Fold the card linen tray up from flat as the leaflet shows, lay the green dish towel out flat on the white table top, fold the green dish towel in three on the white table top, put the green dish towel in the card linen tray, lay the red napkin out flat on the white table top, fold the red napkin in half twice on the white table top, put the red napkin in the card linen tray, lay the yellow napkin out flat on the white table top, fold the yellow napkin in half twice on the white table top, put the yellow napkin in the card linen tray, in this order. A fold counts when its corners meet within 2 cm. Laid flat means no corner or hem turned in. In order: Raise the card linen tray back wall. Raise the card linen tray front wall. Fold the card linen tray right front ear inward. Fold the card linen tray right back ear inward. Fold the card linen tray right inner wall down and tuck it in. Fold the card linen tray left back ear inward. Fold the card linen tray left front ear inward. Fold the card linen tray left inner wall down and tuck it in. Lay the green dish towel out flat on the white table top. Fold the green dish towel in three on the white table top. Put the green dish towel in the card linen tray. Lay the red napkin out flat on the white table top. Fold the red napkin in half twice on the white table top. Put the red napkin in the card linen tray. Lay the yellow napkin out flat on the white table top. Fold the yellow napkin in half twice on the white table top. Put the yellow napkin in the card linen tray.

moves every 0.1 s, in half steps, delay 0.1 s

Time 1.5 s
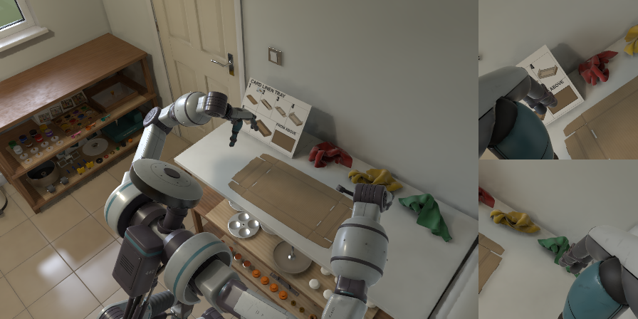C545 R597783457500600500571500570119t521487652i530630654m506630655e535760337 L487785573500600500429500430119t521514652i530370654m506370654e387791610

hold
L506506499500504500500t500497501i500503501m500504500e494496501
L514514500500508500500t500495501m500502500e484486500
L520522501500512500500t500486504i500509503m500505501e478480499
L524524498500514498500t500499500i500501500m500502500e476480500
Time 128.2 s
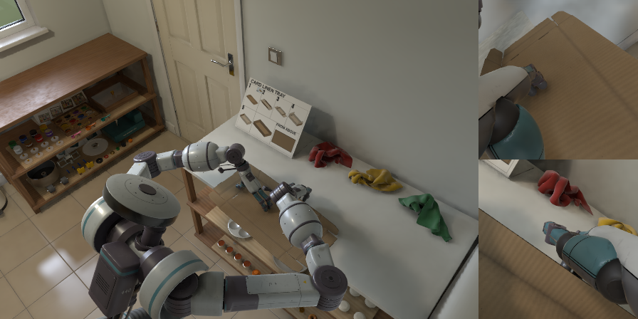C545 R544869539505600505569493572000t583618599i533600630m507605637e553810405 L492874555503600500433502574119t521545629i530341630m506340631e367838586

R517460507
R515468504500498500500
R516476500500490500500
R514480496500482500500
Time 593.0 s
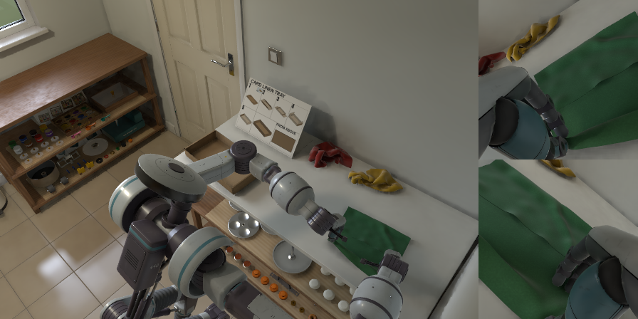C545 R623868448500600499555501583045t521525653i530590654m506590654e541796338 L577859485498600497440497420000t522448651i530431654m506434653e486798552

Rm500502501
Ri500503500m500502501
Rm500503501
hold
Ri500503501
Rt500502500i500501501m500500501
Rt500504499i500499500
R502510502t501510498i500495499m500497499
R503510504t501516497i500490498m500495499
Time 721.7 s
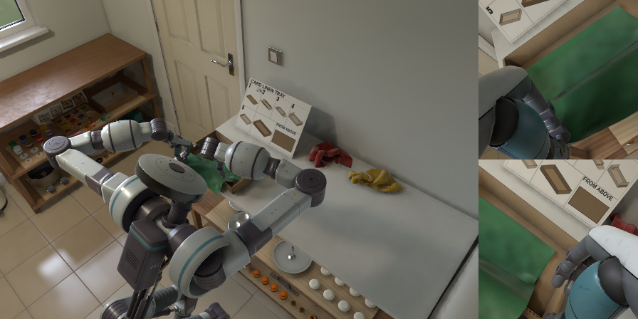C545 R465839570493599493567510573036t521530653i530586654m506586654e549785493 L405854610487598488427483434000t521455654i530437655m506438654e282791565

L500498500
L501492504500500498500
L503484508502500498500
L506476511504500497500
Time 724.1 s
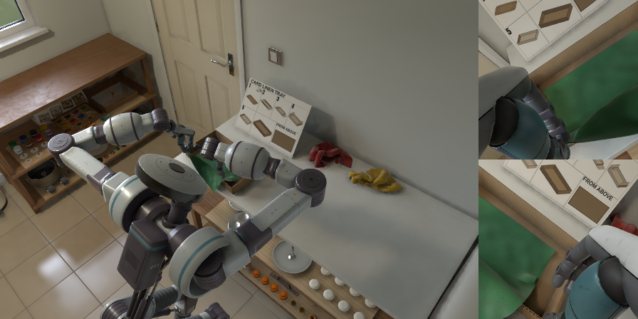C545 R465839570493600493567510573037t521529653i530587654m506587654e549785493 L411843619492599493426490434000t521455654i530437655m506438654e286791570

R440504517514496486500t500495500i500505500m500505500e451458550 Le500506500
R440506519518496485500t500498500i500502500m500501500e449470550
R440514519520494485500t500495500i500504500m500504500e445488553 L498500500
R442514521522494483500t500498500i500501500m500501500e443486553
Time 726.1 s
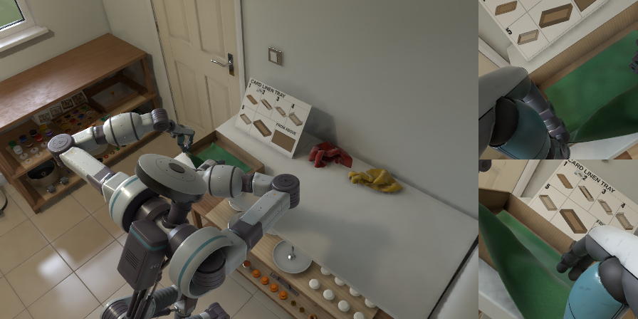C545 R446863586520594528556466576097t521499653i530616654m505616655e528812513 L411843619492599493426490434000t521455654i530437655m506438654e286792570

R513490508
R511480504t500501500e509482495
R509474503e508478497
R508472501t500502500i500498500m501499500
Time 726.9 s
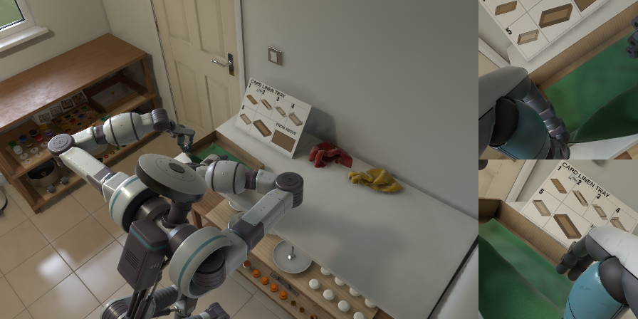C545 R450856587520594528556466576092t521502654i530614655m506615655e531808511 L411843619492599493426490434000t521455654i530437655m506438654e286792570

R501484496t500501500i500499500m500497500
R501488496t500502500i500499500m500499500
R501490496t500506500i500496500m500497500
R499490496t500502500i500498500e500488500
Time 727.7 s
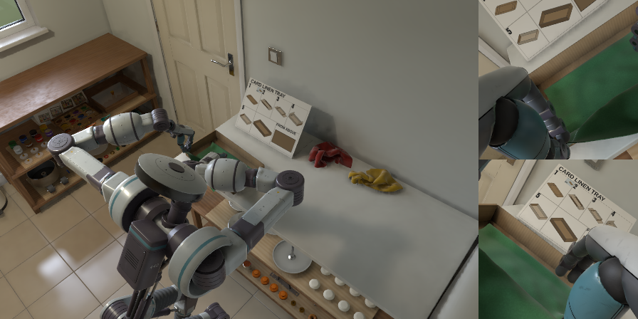C545 R450851586520594528556466576078t522510654i530608655m506610655e532805511 L411843619492599493426490434000t521455654i530437655m506438654e286791570

hold
hold
R497502496t500501500i500499500m500498500
R497502494t500504500i500496500m500495500
R495502493
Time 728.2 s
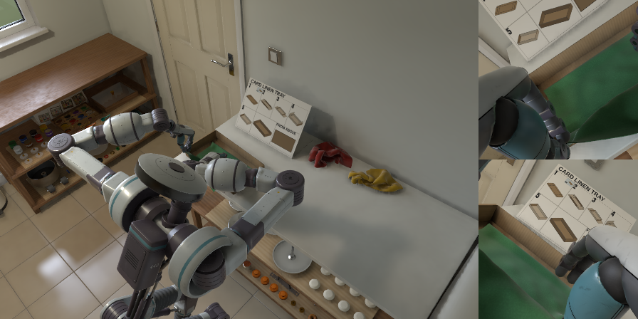C545 R450851585520594528556466576081t521508654i530608655m506609655e532805511 L411843619492599493426490434000t521455654i530437655m506438654e286791570

R495502493t500505500i500495500m500495500
R495502493i500496500m500495500
R497502492t500505500i500494500m500495500
R497502492t500507500m500495500
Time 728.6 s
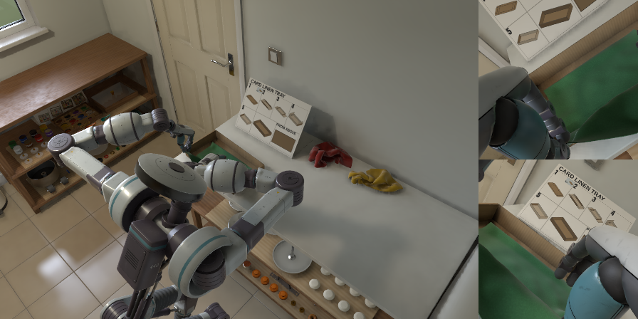C545 R449851584520594528556466576070t522513654i530603655m506603655e532806511 L411843619492599493426490434000t521455654i530437655m506438654e286791570

R495502493t500509500i500494500m500494500
R495502495t500510500i500495500m500495500
R495502493t500509500i500494500m500494500
R495502493t500503500i500494500m500495500
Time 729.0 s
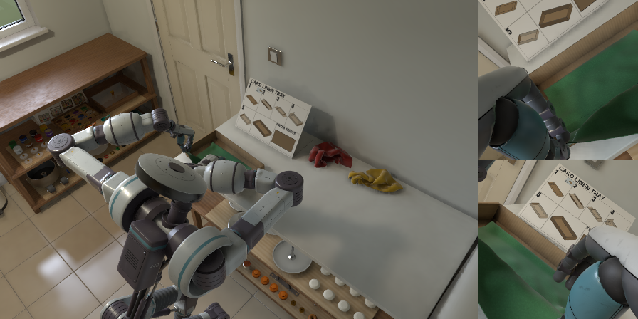C545 R448852583520594528556466576054t522522654i530596655m506596655e531806511 L411843619492599493426490434000t521455654i530437655m506438654e286791570

R495502493t500503500i500493500m500494500
R495502495t500503500i500494500m500495500
R495502493t500506500i500494500m500494500
R495502493t500508500i500494500m500495500e497496505
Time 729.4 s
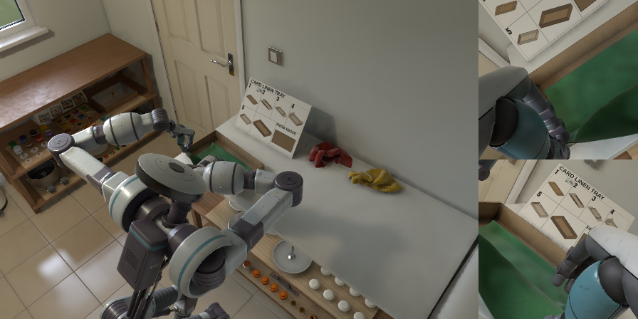C545 R447852581520594528556466576041t522527654i530588655m506589655e531807511 L411843619492599493426490434000t521455654i530437655m506438654e286791570

R495502493t500506500i500493500m500494500
R495502493t500505500i500494500m500495500
R495500493t500505500i500494500m500494500
R497502492t499505500i500494500m500495500
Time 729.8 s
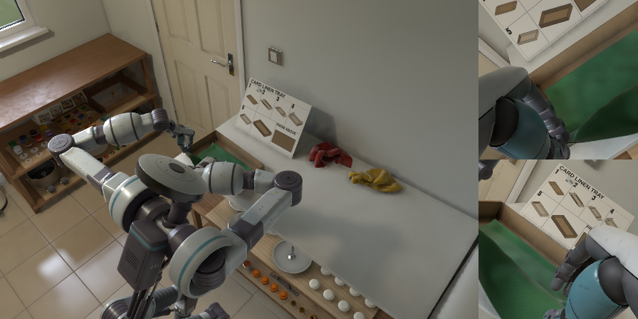C545 R446853580520594528556466576027t522534654i530581655m506582655e530807512 L411843619492599493426490434000t521455654i530437655m506438654e286792570

R495502493t499505500i500494500m500495500
R495504493t500505500i500494500m500495500
R495504495t500506500i500494500m500495500
R497502496t500506500i500493500m500495500
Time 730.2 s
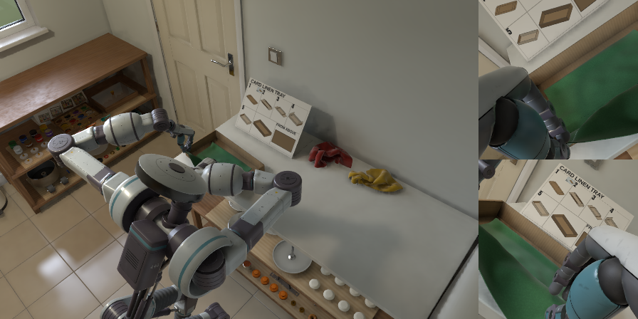C545 R445853578520594528556466576014t521540654i530573655m506576655e530808512 L411843619492599493426490434000t521455654i530437655m506438654e286792570

Rt500506500i500493500m500494500
Rt500506500m500494500
Rt500506499i500497499m500494499
Rt500503499i500497499m500499499
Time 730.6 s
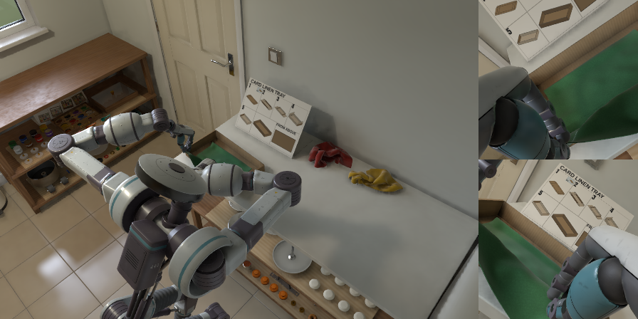C545 R445853578520594528556466576000t522547654i530566655m506569655e529808513 L411843619492599493426490434000t521455654i530437655m506438654e286792570

Rt501508498i500494498m500498499
Rt501513496i500491497m500497499
Rt502517494i499488495m500495498
hold
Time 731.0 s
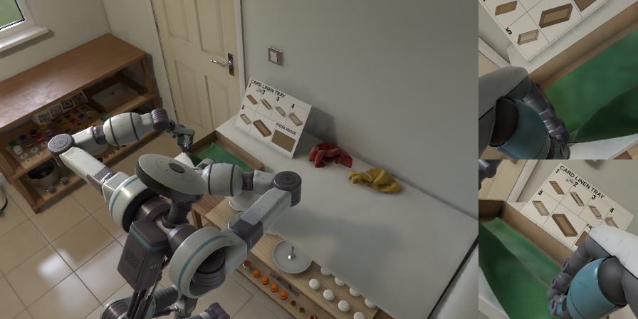C545 R445853578520594528556466576000t521551653i530565655m506565654e529808513 L411843619492599493426490434000t521455654i530437655m506438654e286792570

Rt502514495i499489496
Ri500489495
Rt502514495
R500500502
R500498502
hold
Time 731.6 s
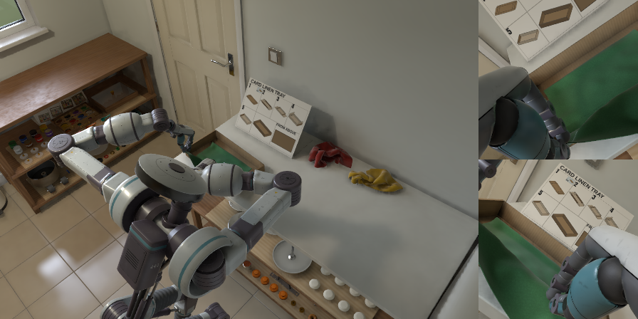C545 R445853578520594528556466576000t521553652i531565654m506563653e529808513 L411843619492599493426490434000t521455654i530437655m506438654e286792570

hold
hold
R494496501t502512495i499490496m500499499
R490494503t501505498i499495498m500501500
R486492504500498500500t501495500i499503499m500506501
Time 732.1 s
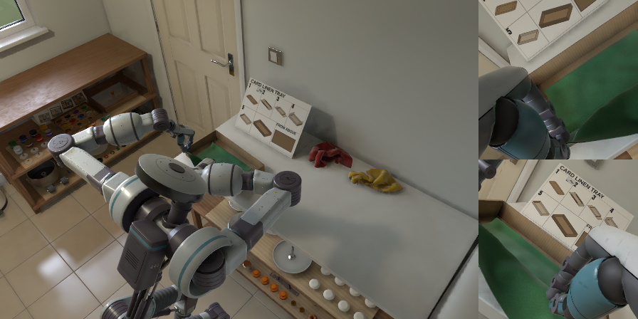C545 R444853578520594528556466576000t521553652i531565655m506563653e529808513 L411843619492599493426490434000t521455654i530437655m506438654e286792570

R487494506t501495501i499503500m500504502
R487494506500498500500t501493501i499505500m500506501
R485494508500498500500t500496501m500503501e487490510
R483496511t500494500i500506500m500505500
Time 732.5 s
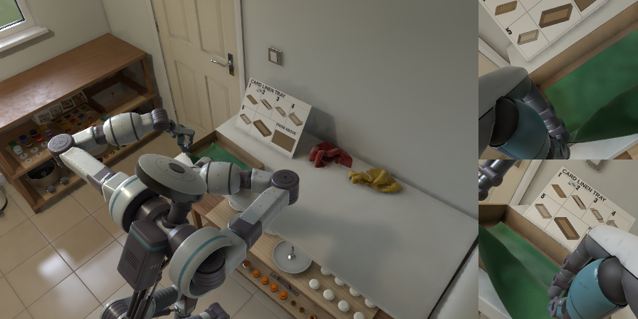C545 R442851579520594528555466576000t522548653i530568654m506569654e527807514 L411843619492599493426490434000t521455654i530437655m506438654e286792570

R482498515500498500500t500498500i500502500m500502500
R480500517t500496500i500504500m500504500
R481498519500498500500t500498500i500501500m500502500
R479502523500498500500t500495500i500505500m500505500
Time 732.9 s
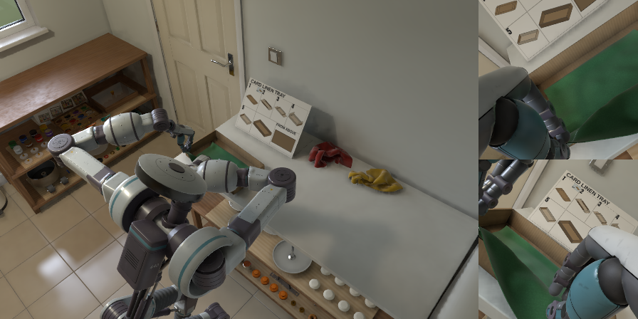C545 R438851582520594528554466577009t521544653i530573654m506573654e524806517 L411843619492599493426490434000t521455654i530437655m506438654e286792570

R482508527t500498500i500501500m500501500e482498513
R482516531t500496500i500504500m500504500e482500513
R487522534t500498500i500502500m500502500e481506511
R491526534t500495500i500505500m500505500e487516508
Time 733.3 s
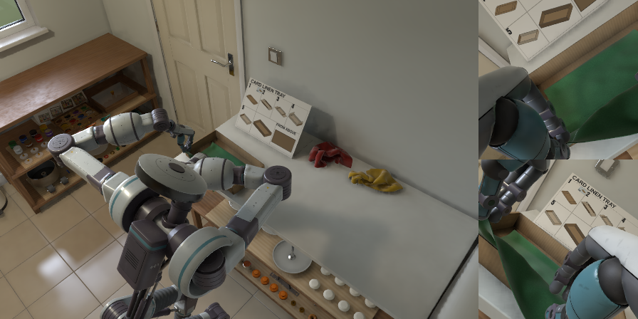C545 R434852587520594528553466577016t521540653i530576654m506576654e520806520 L411843619492599493426490434000t521455654i530437655m506438654e286792570

R495528531t500498500i500502500m500501500e490532503
R498530525t500496500i500504500m500504500e494538499
R501530520t500498500i500501500m500501500e497546494
R504538516t500495500i500505500m500507502e500562488
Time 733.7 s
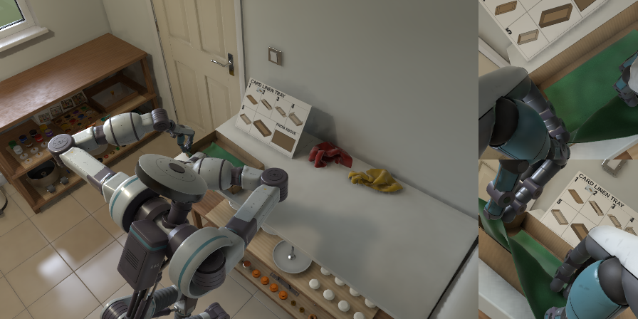C545 R433857594520594528553466577022t521536653i530580654m506578653e517812521 L411843619492599493426490434000t521455654i530437655m506438654e286792570

R507550519t500493500i501510501m500513503e502574484
R514552524t501490500i501516501m500519503e505556483
R518548528t501489500i502522503m500514501
R521546529t500489500i502527503m500509500
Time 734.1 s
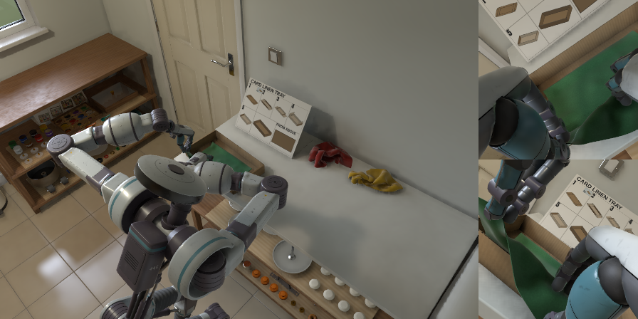C545 R434858595520593531553463576037t521529653i529582651m506590655e516821519 L411842617492600494426490434000t521455654i530437655m506438654e286792570

R517518522t500489500i501516500m500507500
R516496510t500488500i500510500m500508500
R513492506t500488500i499505500m500510500
R513494508t500488500i499505500m500511500
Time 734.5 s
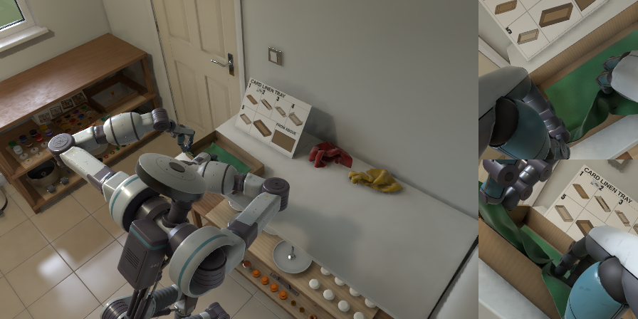C545 R437864600520594528553466577070t521515653i531609654m506602655e518823518 L411843619492599493426490434000t521455654i530437655m506438654e286792570

R513496508t500489500i499506500m500511500
R514488502t500492500i500505500
R517480495e519484493
R519478489e521482491
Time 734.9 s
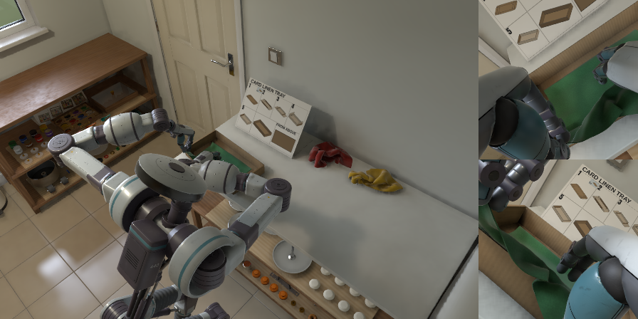C545 R440863601520594528553466577094t521501653i530616655m506615655e520822517 L411843619492599493426490434000t521455654i530437655m506438654e286792570

R518482485i500499500
R517486481t500501500
R517488479t500501500
R519488479500500500500
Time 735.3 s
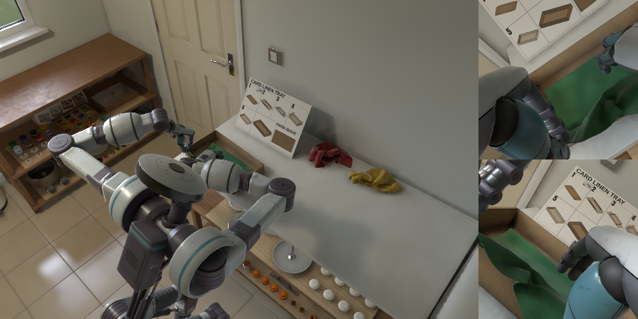C545 R444859598519594528553466577096t521499653i530616654m506616655e524820514 L411843619492599493426490434000t521455654i530437655m506438654e286792570

R519488479t500501500i500499500m500499500
R517490479t500503500i500497500e520490487
R513490480t500507501i500495501m500498500
R509490482t500502500i500498500m500498500
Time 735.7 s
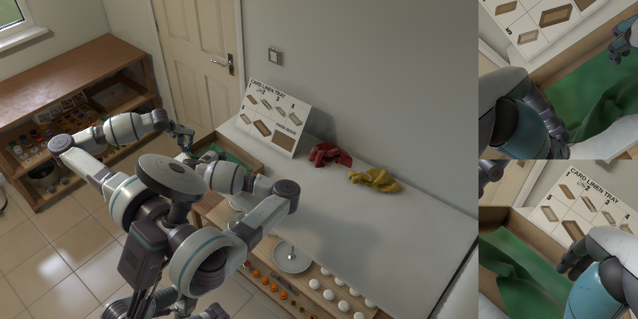C545 R447856594519594528553466577093t521501653i530614654m506615655e528819511 L411843619492599493426490434000t521455654i530437655m506438654e286792570

R508490485t500502500i500498500
R508490487t500506500i500495500m500498499
R508490487t500501500i500499500m500498500
R506490487t500501500i500499500m500499500
